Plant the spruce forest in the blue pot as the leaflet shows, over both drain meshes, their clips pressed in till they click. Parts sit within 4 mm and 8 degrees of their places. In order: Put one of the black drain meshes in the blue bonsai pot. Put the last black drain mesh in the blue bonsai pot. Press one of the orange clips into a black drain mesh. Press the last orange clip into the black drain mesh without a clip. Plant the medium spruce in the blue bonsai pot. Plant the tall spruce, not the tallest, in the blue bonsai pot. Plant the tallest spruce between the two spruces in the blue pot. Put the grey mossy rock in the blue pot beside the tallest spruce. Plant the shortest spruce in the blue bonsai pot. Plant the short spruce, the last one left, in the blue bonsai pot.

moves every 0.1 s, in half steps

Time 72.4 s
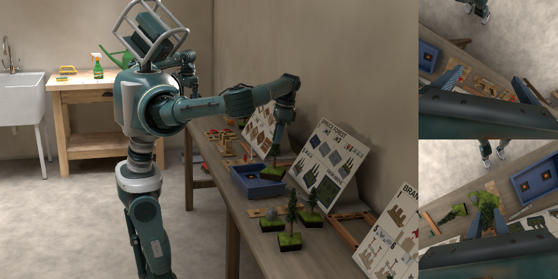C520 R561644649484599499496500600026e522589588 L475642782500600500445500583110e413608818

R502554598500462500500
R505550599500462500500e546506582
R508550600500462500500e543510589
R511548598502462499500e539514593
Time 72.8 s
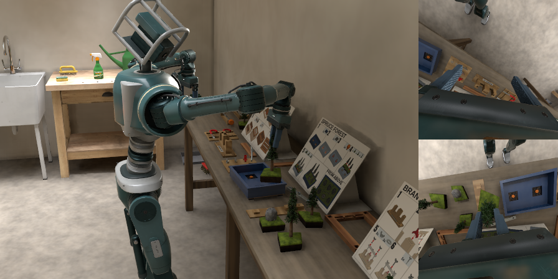C520 R562655670485599495469500595026e532591606 L475642782500600500445500583110e413608818

R514546599502462499500e534518601
R517542599502464499500
R515538589500468500500
R512532576500472500500
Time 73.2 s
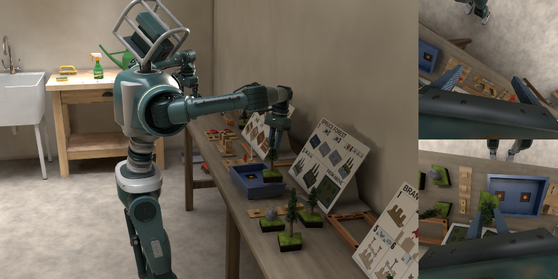C520 R565664690486599492446500584026e538596626 L475642782500600500445500583110e413608818

R511524554500480500500
R509516539502486499500
R505508520501492497500
hold
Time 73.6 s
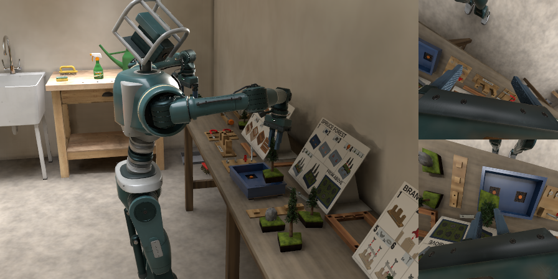C520 R566667697488599491438500579026e538599636 L475642782500600500445500583110e413608818

R500498500500500500500
hold
hold
R499500503
R499500505
